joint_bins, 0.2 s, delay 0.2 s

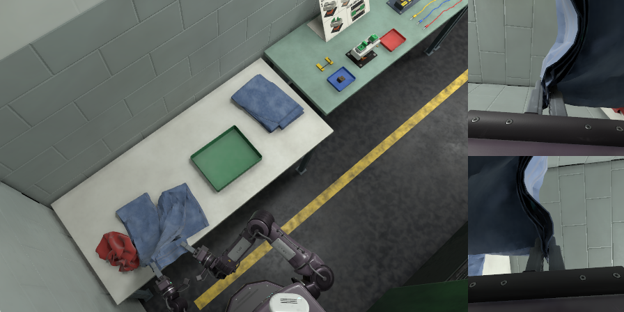R joints 105 -6 -136 103 -22 -82 71, 553 104 391, 95 30 -4, 4 1 100, 7. L joints 28 72 -73 119 48 -25 -37, 565 262 393, 99 -10 -4, -4 0 -100, 8. Torso joints 921. Base. Camera 211 113 2206, 27 -24 -93, -64 -77 1

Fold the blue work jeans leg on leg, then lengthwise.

127 127 128 127 125 128 132 12 128 128 127 127 129 129 128 12 131 128 128 128
